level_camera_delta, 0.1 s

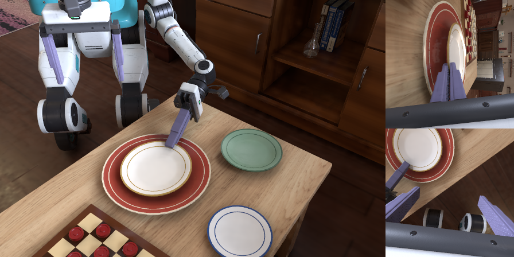R -236 437 697, 0 100 0, -99 0 -11, 128. L -55 650 690, -37 36 -85, -14 -93 -33, 3. Camera 1115, 0 65 76, 100 -1 0

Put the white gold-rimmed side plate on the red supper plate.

R500500500 L500500499500500500515
